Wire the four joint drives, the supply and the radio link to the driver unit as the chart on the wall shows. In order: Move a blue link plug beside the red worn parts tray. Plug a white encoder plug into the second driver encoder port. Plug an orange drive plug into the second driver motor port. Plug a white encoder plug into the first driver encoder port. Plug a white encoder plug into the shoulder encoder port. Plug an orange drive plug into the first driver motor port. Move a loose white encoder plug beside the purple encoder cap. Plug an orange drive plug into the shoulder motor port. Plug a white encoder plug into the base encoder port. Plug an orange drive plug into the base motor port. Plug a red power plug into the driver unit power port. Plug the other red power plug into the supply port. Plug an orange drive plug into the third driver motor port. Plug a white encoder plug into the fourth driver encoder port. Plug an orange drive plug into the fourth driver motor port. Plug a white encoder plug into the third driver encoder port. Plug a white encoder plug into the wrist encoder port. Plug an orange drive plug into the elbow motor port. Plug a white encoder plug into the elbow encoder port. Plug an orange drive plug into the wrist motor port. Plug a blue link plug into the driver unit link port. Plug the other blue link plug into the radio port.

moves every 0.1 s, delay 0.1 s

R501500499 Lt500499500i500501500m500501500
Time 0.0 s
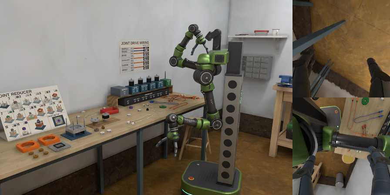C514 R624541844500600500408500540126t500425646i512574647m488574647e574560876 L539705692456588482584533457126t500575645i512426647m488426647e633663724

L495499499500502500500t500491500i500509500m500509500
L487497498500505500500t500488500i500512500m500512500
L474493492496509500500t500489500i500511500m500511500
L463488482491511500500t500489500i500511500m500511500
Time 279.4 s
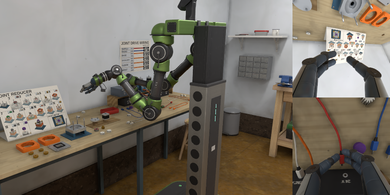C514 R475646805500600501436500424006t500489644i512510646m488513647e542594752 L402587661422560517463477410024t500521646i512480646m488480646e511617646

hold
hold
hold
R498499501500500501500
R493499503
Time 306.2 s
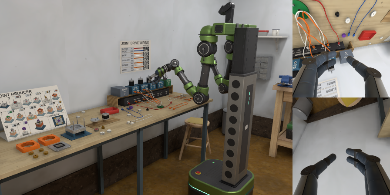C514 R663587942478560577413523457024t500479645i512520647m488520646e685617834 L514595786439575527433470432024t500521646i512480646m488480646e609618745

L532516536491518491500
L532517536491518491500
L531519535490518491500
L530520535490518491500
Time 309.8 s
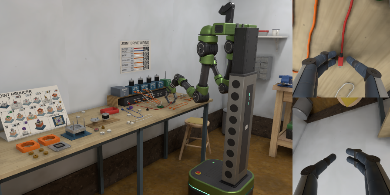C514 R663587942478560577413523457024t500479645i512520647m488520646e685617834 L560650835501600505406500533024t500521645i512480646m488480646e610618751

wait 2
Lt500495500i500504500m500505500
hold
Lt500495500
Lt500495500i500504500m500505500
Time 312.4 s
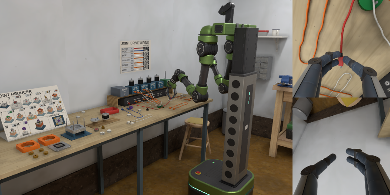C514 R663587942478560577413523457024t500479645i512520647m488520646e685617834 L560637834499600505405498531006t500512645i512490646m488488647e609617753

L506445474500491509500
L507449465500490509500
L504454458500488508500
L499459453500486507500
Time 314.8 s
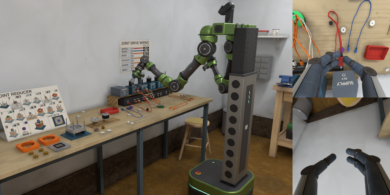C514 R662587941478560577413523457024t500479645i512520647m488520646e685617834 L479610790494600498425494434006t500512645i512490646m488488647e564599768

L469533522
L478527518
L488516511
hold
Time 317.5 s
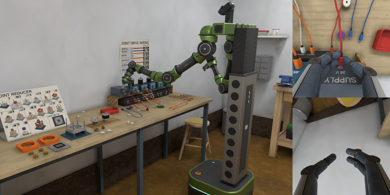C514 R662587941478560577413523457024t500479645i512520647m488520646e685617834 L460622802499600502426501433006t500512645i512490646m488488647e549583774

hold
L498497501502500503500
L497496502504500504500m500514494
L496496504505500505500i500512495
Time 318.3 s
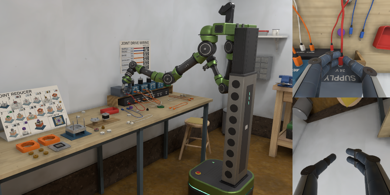C514 R663587941477560577413523457024t500479645i512520647m488520646e685617834 L459622803495600506426501433006t500512645i512490646m488487647e550585773

hold
L494496505
L495498504
L497499502
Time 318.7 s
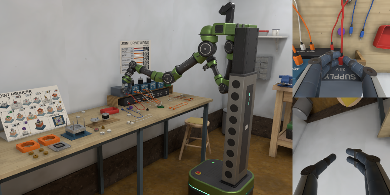C514 R663587941478560577413523457024t500479645i512520647m488520646e685617834 L459622804495600506425501433006t500512645i512490646m488487647e550584774

L501498499
L502498498
L503499498
hold
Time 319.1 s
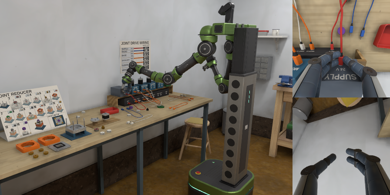C514 R662587942478560577413523457024t500479645i512520647m488520646e685617834 L459622804494600507425500433006t500512645i512490646m488487647e551585773

L502499498t500488495i500510496m500512495
hold
Lt500486494i500512495m500513494
Lm500514494
hold
Lt500491496i500507497m500509496
Lt500501499i500497499m500500498
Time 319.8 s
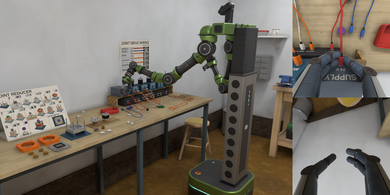C514 R662587942478560577413523457024t500479645i512520647m488520646e685617834 L459622804494600507425500433006t500512645i512490646m488487647e551586773

Lt500508501i500491500m500493499
Lt500510501i500490500m500493499
Lt500509501i500491501m500493500
Lt500504500i500496500m500497500
Li500499500
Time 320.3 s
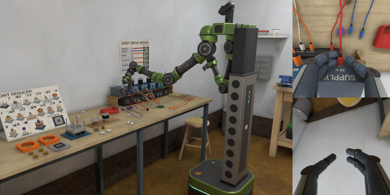C514 R662587941478560577413523457024t500479645i512520647m488520646e685617834 L459622803494600507426500433023t500521645i512481646m488481646e551586773

L502498499
L505490496
L510481491
L520473481504500503500
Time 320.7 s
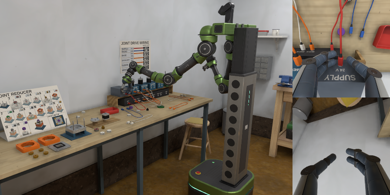C514 R662587942478560577413523457024t500479645i512520647m488520646e685617834 L460622803494600507425500433025t500522645i512480646m488480646e551586773

L530470472508500507500
L538471465511500510500
L541474462512500511500
L543478460512500511500
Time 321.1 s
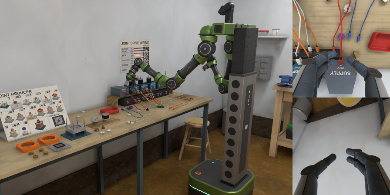C514 R662587942478560577413523457024t500479645i512520647m488520646e685617834 L468612795486598515426500433025t500522645i512480646m488480646e559596766

L543481460512500510500
L543483460512500510500
L542485461512500510500
L536488467509500507500
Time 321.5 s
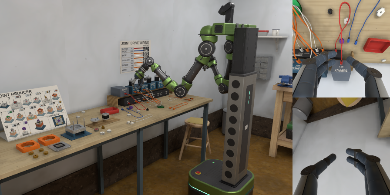C514 R662587941478560577413523457024t500479645i512520647m488520646e685617834 L483604781473592530426500433025t500522645i512480646m488480646e574608754

L528490474505500504500
L516494485
hold
hold
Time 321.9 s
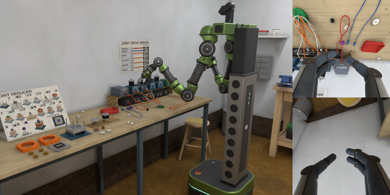C514 R663587941478560577413523457024t500479645i512520647m488520646e685617834 L494600771467587537426500433025t500522645i512480646m488480646e584613748

hold
hold
hold
B498501495
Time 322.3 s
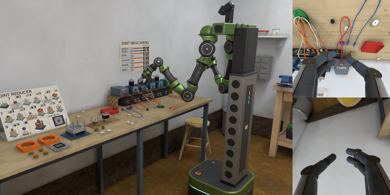C514 R662587942478560577413523457024t500479645i512520647m488520646e685617834 L494600771467587537426500433025t500522645i512480646m488480646e584613748

B494501485
B490502474
B487503464
B483504455
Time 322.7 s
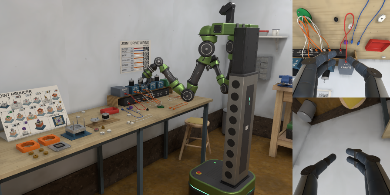C514 R674587939482560578411523462024t500479645i512520647m488520646e689617831 L496600778469587539422500437025t500522645i512480646m488480646e585613749

B480505446
B477506439
B475507433
B473507428
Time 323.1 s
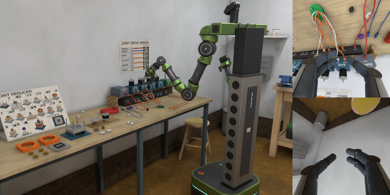C514 R708587927496560580405523477024t500479645i512520647m488520646e704617819 L505600799476587543412500452025t500522645i512480646m488480646e587613755

B472507423
B471508421
L501499499 B471508421
B472508422
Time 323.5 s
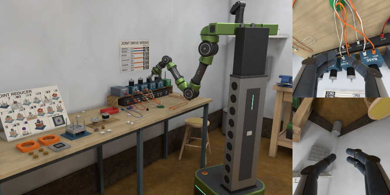C514 R751587902514560579403523500024t500479645i512520647m488520646e721617799 L523600824487587548404500473025t500522645i512480646m488480646e593613763

B473507425
B473507429
B475506434
B478506440
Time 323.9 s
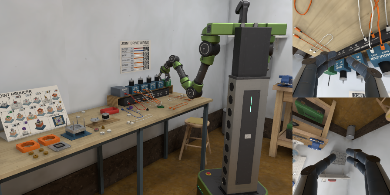C514 R785587869531560574405523522024t500479645i512520647m488520646e733617775 L546600844498587549400500496025t500522645i512480646m488480646e600613769

B481505447
B484504456
B487503466
B491502477
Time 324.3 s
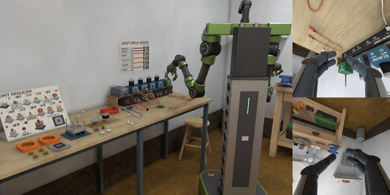C514 R803587843542560568410523536024t500479645i512520647m488520646e738617756 L563600854506587549401500511025t500522645i512480646m488480646e606613772

B495501487
hold
hold
hold
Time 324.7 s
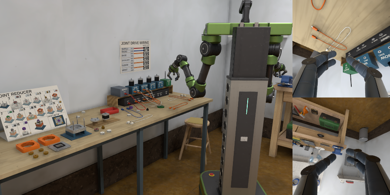C514 R806587837545560567411523539024t500479645i512520647m488520646e738617751 L567600856507587549401500514025t500522645i512480646m488480646e608613773

hold
hold
L511504502
L520509506501500501500
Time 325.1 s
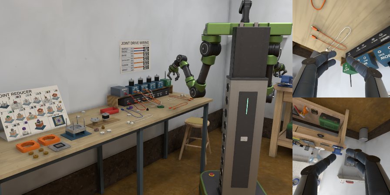C514 R806587837545560567411523539024t500479645i512520647m488520646e738617751 L567600856507587549401500514025t500522645i512480646m488480646e608613773

L523510508505500507500
L519508505509500513500
L516506503512501517500
L515506502513503519500
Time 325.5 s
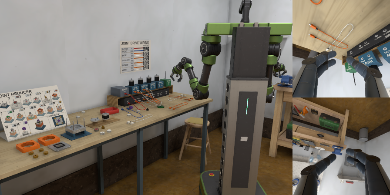C514 R806587837545560567411523539024t500479645i512520647m488520646e738617751 L574604859498584555401489513025t500522645i512480646m488480646e613615767

L515506502512505519500
L514507503511506520500
L513507503510507519500
L513508503509508519500
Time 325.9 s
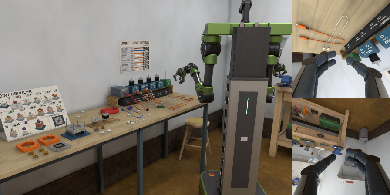C514 R806587837545560567411523539024t500479645i512520647m488520646e738617751 L579606861483573567408464516025t500522645i512480646m488480646e620618752

L513507503509510519500
L513508502508511519500
L512508502507512518500
L512508503506513518500
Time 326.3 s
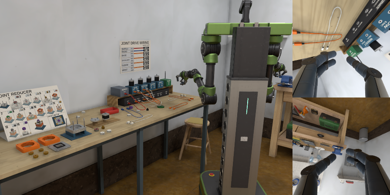C514 R806587837545560567411523539024t500479645i512520647m488520646e738617751 L584608862476560576422441521025t500522645i512480646m488480646e623618739

L511508503506514518500
L512508503505514517500
L511509503504515516500
L511508503503516516500
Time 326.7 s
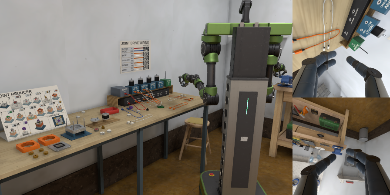C514 R806587837545560567411523539024t500479645i512520647m488520646e738617751 L588611864477550584441424529025t500522645i512480646m488480646e624617730

L510508502502515515500
L509507502501514513500
L509506502500514511500
L508506502500513510500
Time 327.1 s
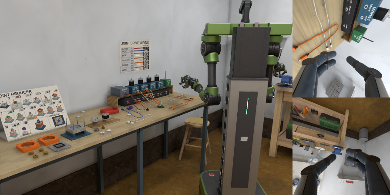C514 R806587837545560567411523539024t500479645i512520647m488520646e738617751 L592614865485544588462415536025t500522645i512480646m488480646e626617726

L507506502499513510500
L507506502498514510500
L508507503496515511500
L509508503495517511500
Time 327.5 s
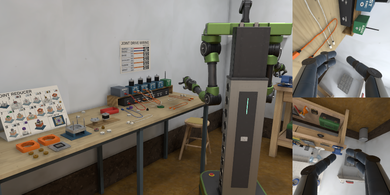C514 R806587837545560567411523539024t500479645i512520647m488520646e738617751 L595616866494544589480412542025t500522645i512480646m488480646e627617727

L510508504494518512500
L510508504493518512500
L509508503491518512500
L508507503490517511500
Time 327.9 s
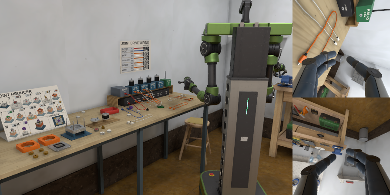C514 R806587837545560567411523539024t500479645i512520647m488520646e738617751 L599619868505550586501413550025t500522645i512480646m488480646e627617731

L508507503489517511500
L508507503489517510500
L508506503488516510500
L508506503487516510500
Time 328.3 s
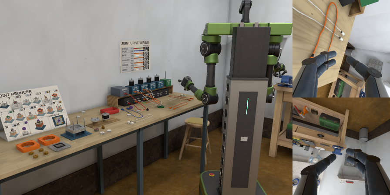C514 R806587837545560567411523539024t500479645i512520647m488520646e738617751 L603623869516564576527424559025t500522645i512480646m488480646e624618739

L508506504486515511500
L508506504485515510500
L508506504485514510500
L508505503484513510500
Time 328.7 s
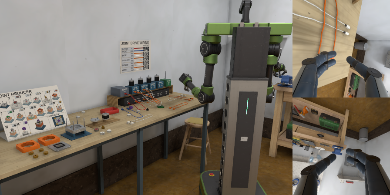C514 R806587837545560567411523539024t500479645i512520647m488520646e738617751 L606626871519578560548439563025t500522645i512480646m488480646e620618749

L508505503483512510500
L507505503483512509500
L507505504482511509500
L507505504481511508500
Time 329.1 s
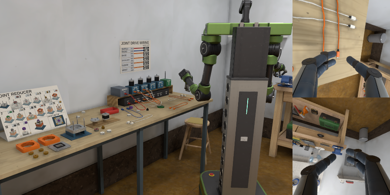C514 R806587837545560567411523539024t500479645i512520647m488520646e738617751 L608628871516590540564460565025t500522645i512480646m488480646e616617761

L508504504481509508500
L508504504481509508500
L507505503480508508500
L507506503481507507500
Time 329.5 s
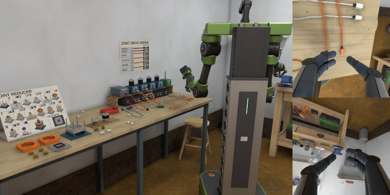C514 R806587837545560567411523539024t500479645i512520647m488520646e738617751 L611631873509598515575483564025t500522645i512480646m488480646e613613774

L510508504485505505500
L512510505489503503500
L509507503
hold
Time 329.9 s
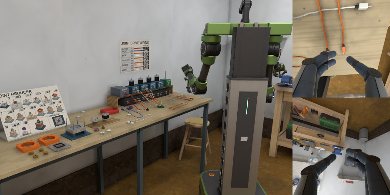C514 R806587837545560567411523539024t500479645i512520647m488520646e738617751 L614634874504600496580499561025t500522645i512480646m488480646e614609785

L501500499
hold
hold
L500506501500498500500
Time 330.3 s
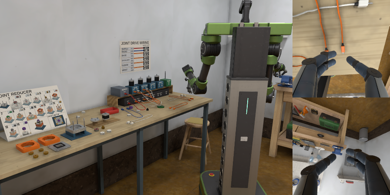C514 R806587837545560567411523539024t500479645i512520647m488520646e738617751 L615635874503600496580500561025t500522645i512480646m488480646e614608786

L500515503500494500500
L500525504500490500500
L500530504501489501500
L500528503501491501500
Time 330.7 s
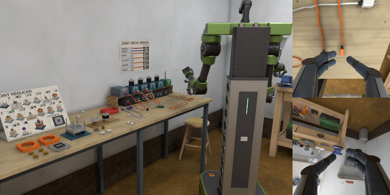C514 R806587837545560567411523539024t500479645i512520647m488520646e738617751 L615641876504600496574500567025t500522645i512480646m488480646e614609785

L500523501
L500517500
L500512499
L500507499
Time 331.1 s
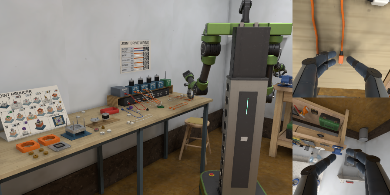C514 R806587837545560567411523539024t500479645i512520647m488520646e738617751 L615649876503600496570500571025t500522645i512480646m488480646e615610782

L500504499
L500502499
Lt500496499i500503499m500503499
Lt500490497i500507498m500508498
